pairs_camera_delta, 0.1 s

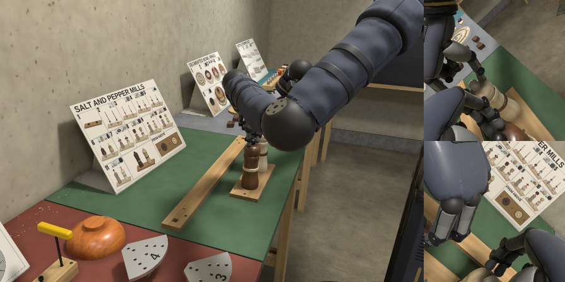R 165 -44 1140, -2 92 40, -96 -12 25, 26, tips 15 26 124, 24 67 125, 6 68 125, -10 40 63, -21 38 58. L 121 -2 1038, -2 92 39, -47 34 -82, 27, tips 15 -26 124, 24 -68 126, 6 -68 125, -10 -40 65, -21 -39 58. Base. Camera 579, 2 -92 -39

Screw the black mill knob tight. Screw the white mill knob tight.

R: position x=+1 y=+0 z=+1 rotation rx=+0.1 ry=-24.8 rz=-10.6 grip=+1 thumb thumb_x=+0 thumb_y=-1 thumb_z=+1 index index_x=+0 index_y=+0 index_z=+0 middle middle_x=+0 middle_y=+0 middle_z=+0 ring ring_x=+0 ring_y=+0 ring_z=+1 little little_x=+0 little_y=+0 little_z=+1 | L: position x=+2 y=+0 z=+0 rotation rx=+0.4 ry=-24.7 rz=-10.6 grip=-1 thumb thumb_x=+0 thumb_y=+0 thumb_z=+0 index index_x=+0 index_y=+1 index_z=+0 middle middle_x=+0 middle_y=+0 middle_z=+0 ring ring_x=+0 ring_y=+0 ring_z=+1 little little_x=+0 little_y=+0 little_z=+0 | base forward=+0 left=+0 turn_left=+0.0
